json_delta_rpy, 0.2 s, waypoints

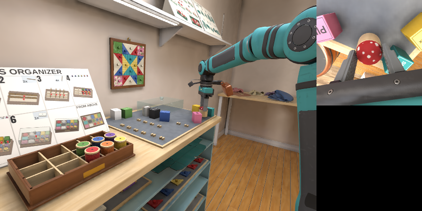R 371 -615 918, 0 0 -100, 31 -95 0, 48. Camera 365 355 1136, 27 -94 -22, -96 -28 4

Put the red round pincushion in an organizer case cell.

{"arm": {"position": {"x": 6.7, "y": 13.1, "z": 40.5}, "rotation": {"roll": -0.1, "pitch": -0.1, "yaw": 0.0}, "grip": 0.40}}
